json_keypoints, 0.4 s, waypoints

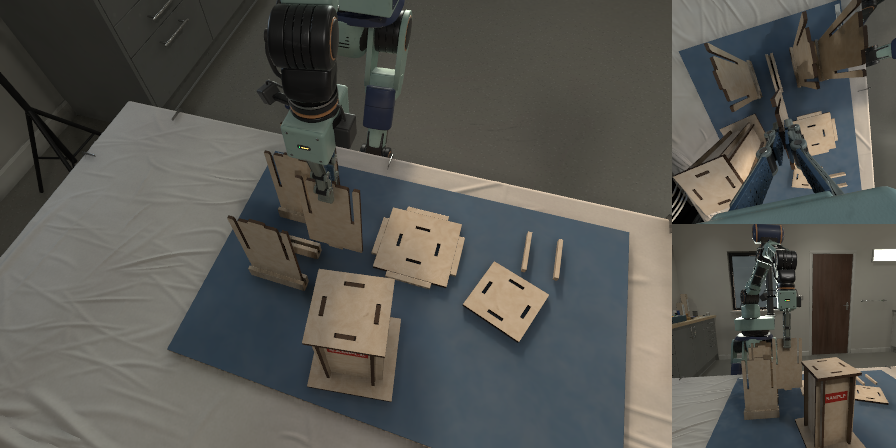R 616 216 255, 0 0 -100, -100 -2 0, 5. Base. Camera 1000 425 838, -47 -25 -85, -35 93 -8
{"arm": {"points": [615.7, 216.6, 374.7, 628.4, 216.6, 254.7, 603.4, 216.0, 254.6]}, "base": [0.0, 0.0, 0.000]}

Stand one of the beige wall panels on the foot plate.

{"arm": {"points": [587.1, 280.9, 374.4, 597.6, 281.1, 254.4, 577.3, 280.7, 254.3]}, "base": [-0.1, 0.0, 0.000]}
